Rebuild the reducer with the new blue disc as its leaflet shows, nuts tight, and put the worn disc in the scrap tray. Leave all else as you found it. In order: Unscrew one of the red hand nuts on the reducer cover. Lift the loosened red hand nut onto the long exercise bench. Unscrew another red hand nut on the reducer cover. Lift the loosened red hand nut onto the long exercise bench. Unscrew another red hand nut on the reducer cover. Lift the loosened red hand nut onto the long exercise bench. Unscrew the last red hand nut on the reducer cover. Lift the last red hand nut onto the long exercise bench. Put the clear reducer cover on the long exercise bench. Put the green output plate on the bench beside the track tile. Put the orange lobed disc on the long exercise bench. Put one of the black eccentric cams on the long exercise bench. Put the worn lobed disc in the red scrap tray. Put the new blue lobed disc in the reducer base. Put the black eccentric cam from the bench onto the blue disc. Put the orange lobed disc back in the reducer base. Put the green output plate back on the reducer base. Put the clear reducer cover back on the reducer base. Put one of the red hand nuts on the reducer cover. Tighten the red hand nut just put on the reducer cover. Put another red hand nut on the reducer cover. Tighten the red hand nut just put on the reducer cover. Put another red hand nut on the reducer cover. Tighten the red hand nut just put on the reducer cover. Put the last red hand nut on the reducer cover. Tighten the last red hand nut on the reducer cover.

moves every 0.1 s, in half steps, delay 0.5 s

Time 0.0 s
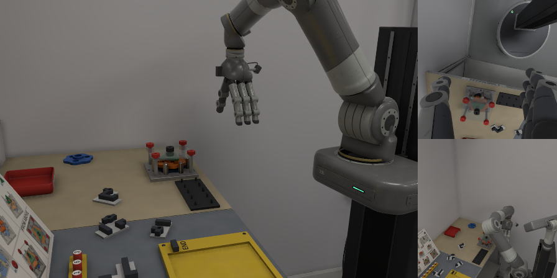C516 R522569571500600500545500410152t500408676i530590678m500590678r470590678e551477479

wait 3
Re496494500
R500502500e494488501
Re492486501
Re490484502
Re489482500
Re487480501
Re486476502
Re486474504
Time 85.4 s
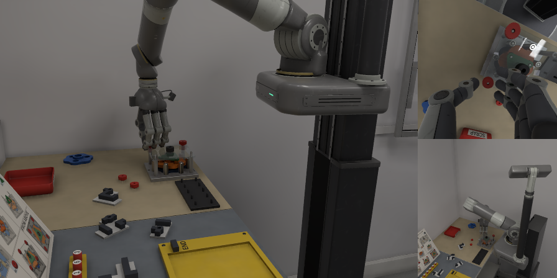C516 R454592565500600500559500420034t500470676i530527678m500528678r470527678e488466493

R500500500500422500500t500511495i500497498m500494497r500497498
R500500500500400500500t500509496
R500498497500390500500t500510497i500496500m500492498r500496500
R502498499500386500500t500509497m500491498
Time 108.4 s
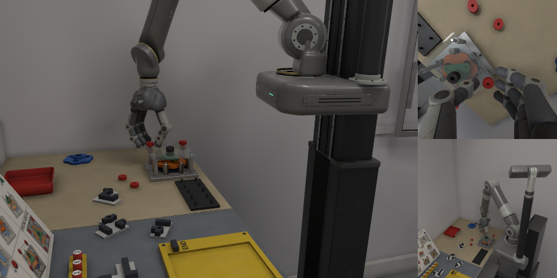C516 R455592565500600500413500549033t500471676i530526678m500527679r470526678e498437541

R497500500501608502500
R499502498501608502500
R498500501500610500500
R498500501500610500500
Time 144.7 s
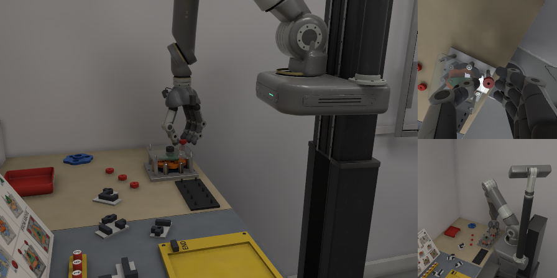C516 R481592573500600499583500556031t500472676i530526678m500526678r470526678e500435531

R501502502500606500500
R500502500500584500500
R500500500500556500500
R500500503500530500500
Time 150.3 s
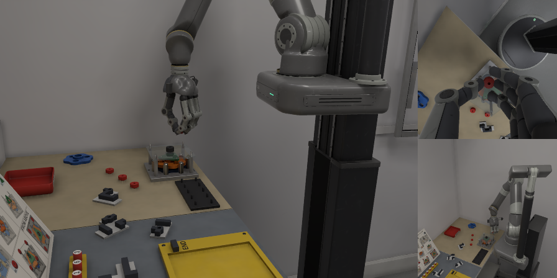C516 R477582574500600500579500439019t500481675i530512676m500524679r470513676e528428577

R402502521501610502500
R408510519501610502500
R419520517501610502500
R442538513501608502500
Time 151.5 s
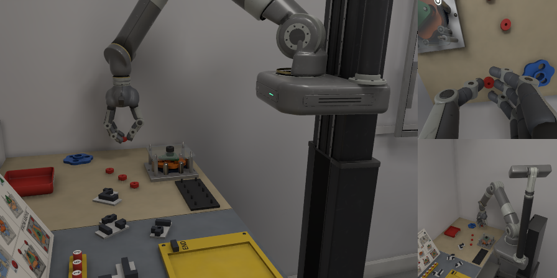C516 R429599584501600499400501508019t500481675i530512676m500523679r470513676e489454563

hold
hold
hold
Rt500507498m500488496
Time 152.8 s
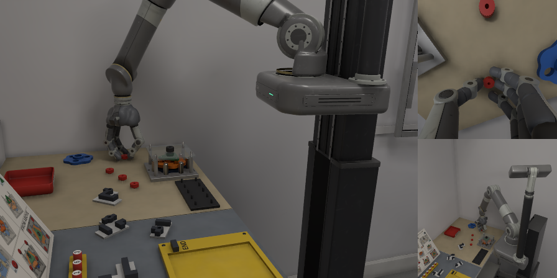C516 R429609584500600500403500523023t500479676i530513676m500526679r470514676e484461563

R500424500i500502501
R501442502t500499500
R501470502r500501500
R500492500
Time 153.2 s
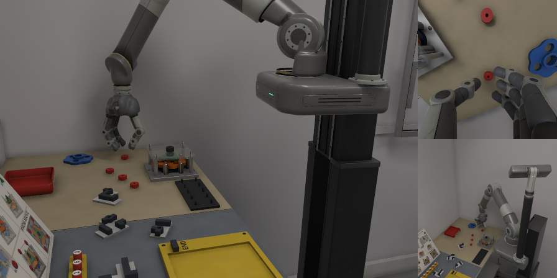C516 R429597584500600500403500523033t500473676i530524677m500529678r470524677e489452561

hold
R500500500
Rt500499500i500501500
Rt500490504i500514503m500509503r500513503
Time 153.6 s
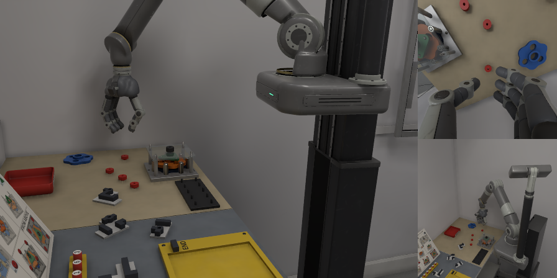C516 R430584585500600500403500523032t500472676i530526678m500527678r470526678e494445559

Rt500470507i500539505m500530505r500546504
Rt500450504i500571495m500547503r500578491
Rt500446497i500574483m500550497r500581477
Ri500552481m500538494
Ri500524487
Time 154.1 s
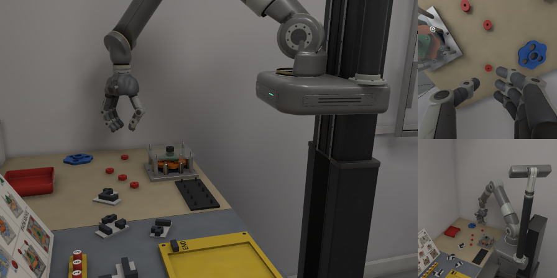C516 R429584584500600500403500523032t500471676i530526678m500527678r470527678e494445559

Rt500489496i500516489r500509492
Ri500512491r500504496
R502500499t500501499m500496500
R509500495500496500500t500511499m500488500
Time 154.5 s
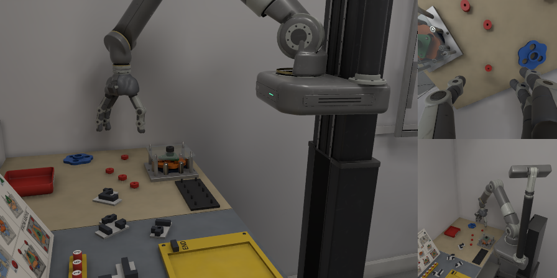C516 R429584585500600500403500523131t500422681i530601673m500577682r470609669e494445559

R519500486500492500500t500511500m500488500
R539500474501486502500t500511499m500489499
R558502460500480500500t500508500m500489500
R572502451500476500500t500507500m500488500
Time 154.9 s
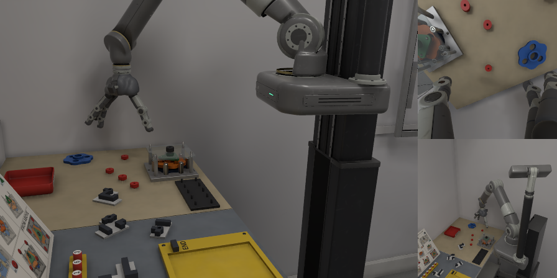C516 R429584585500600500403500523152t500408676i530623658m500590678r470624657e494445559

R578504446500472500500t500506500m500488500
R582504445500472500500t500506500m500488500
R583502444499472498500t500507499m500488500
R583502444500472497500t500508499m500488500
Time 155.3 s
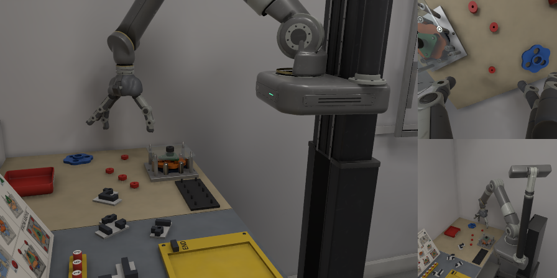C516 R434584582500600500401500517134t500419676i530623659m500577678r470624657e497442558

R579504445500472497500t500509499m500488500
R567504452499476498500t500509500m500488500
R554502464499482498500t500509500m500488500
R530500482499490498500t500510500m500488500
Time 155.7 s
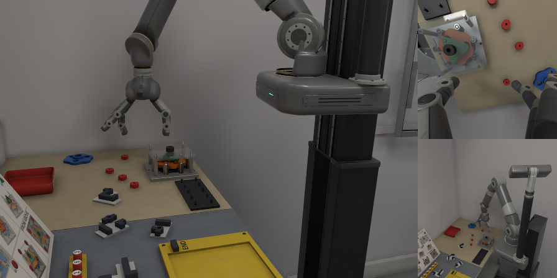C516 R453585568499600500400499494110t500428676i530623659m500561678r470624657e506432554

R508500493t500510500m500488500
Rt500510500m500488500
R500500500t500512500m500495500
R501500502500500500500t500512500m500495500
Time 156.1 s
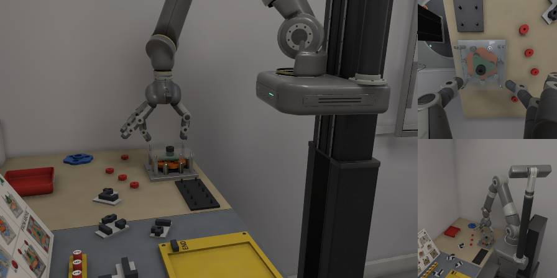C516 R468585558500600500403500476089t500436676i530623659m500548678r470624657e511428550

Rt500512500m500497500
Rt500512500
Rt500512500
Rt500502499m500495499r500500501
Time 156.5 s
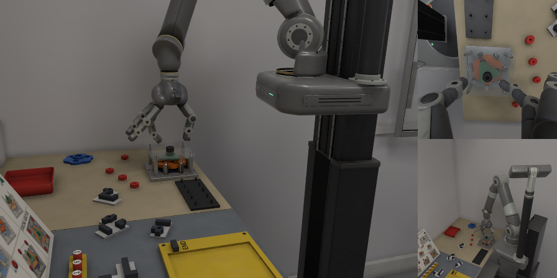C516 R472585556500600500404500471064t500447676i530623659m500534678r470624657e513426550

Rt500509498i500499501m500482495r500497503
Rt500504500i500502498m500501500r500500501
R499504498t500510498i500500499m500491497r500497503
R499508498t500501501i500503497m500510503r500502499
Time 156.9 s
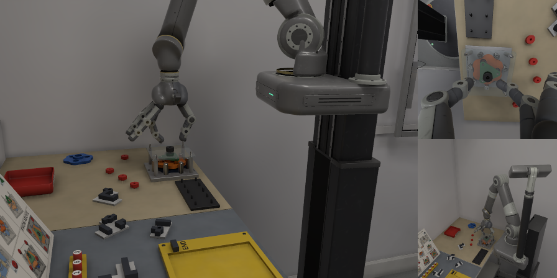C516 R472585556500600500404500471046t500460676i530623659m500529678r470624657e513426550

R500510500i500504496
R500508500i500505496m500508502
R502508499i500505496
R502510499
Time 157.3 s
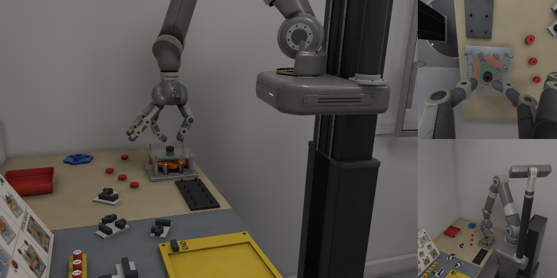C516 R472586556500600500404500471029t500469675i530622659m500521676r470623658e512427550

R500516500i500501499
R500522500i500501499
R500520500
R500512500
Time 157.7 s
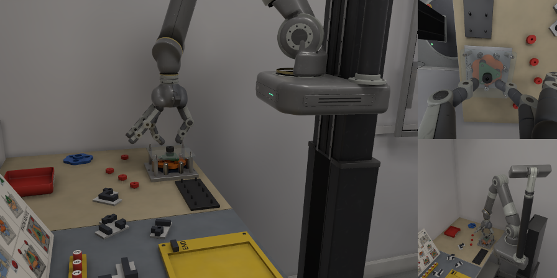C516 R472587556500600500404500471034t500470676i530622660m500528678r470624658e511428550

hold
hold
Rt500501500m500499500
Rt500509500m500491500
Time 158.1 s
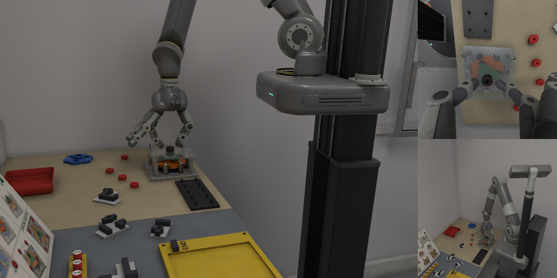C516 R472592556500600500404500471036t500470676i530623658m500528678r470624658e507431551

Rt500512500m500488500
Rt500512500m500488500
Rt500502499i500501499m500496498r500501499
R500502500t500508496i500498502m500486493r500498502
Rt500514493i500494505m500475488r500494505
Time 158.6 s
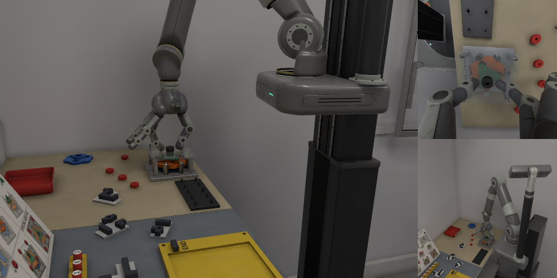C516 R472592556500600500404500471035t500470676i530623658m500528678r470624658e507431551

Rt500517492i500491507m500473487r500491507
Rt500518493i500491507m500472488r500490507
Ri500492506r500493505
Ri500492505
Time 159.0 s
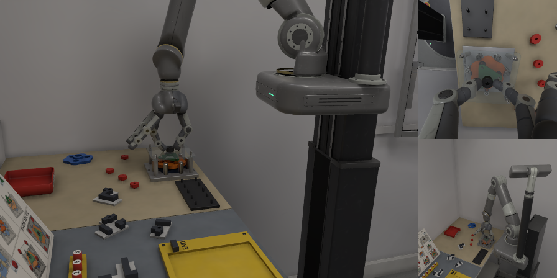C516 R472592556500600500404500471022t500477677i530623658m500522679r470624658e507431551

Ri500492505r500501499
hold
R500494500i500493504
R500486500
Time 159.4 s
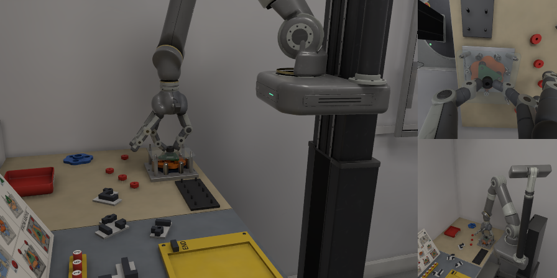C516 R472593556500600500404500471020t500478675i530615665m500520677r470611668e506431551

R500474500
R500462500i500496502r500505497
R498454507
R494450518
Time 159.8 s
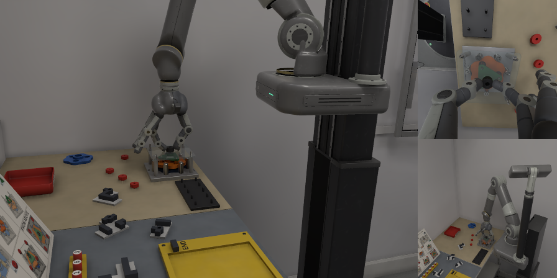C516 R472592556500600500404500471019t500478675i530606671m500520677r470604673e507431551

R490458538i500497501
R487476559
R485490577
R481498591i500498501
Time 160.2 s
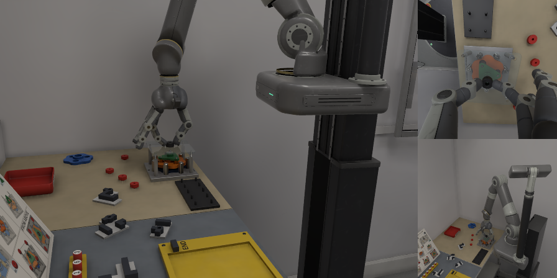C516 R472587556500600500404500471019t500477675i530601674m500520677r470603673e511428550

R480500596
R479500598
R479508592
R483522584
